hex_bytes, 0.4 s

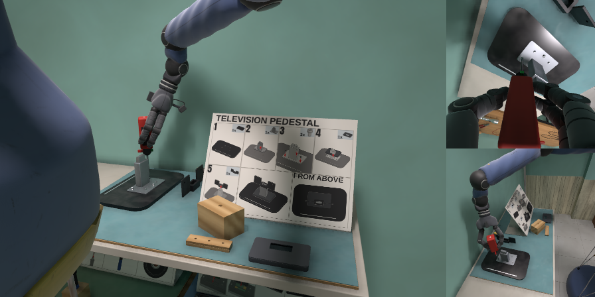R -266 295 1089, -43 90 -11, 22 -1 -98, 36, tips 0 -29 176, 15 29 177, -15 29 177. Base. Camera 1290, 0 29 96, 100 1 0

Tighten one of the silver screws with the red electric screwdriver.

8067FE80A800800800DCD800800800800800800800800800800800800
